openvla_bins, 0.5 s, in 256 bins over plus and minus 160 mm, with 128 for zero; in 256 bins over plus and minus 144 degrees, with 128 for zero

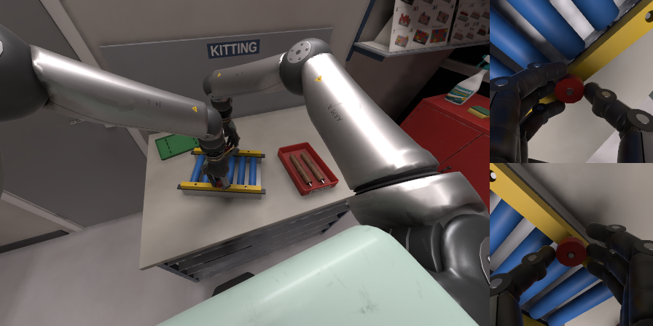R -83 -72 758, 0 65 76, 69 -55 47, 31, tips 0 -26 145, 23 23 146, 0 23 147, -23 24 147. L -94 77 629, 0 66 75, 62 59 -52, 28, tips 0 21 145, 23 -13 144, 0 -24 148, -23 -13 145. Base. Head -22 49. Camera 1478, 0 -65 -76

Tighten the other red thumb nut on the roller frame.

128 128 128 128 144 147 23 128 147 118 128 118 124 128 116 124 128 117 124 127 126 125 128 128 128 79 128 135 128 128 120 129 128 123 128 128 119 129 128 128 128 128 128
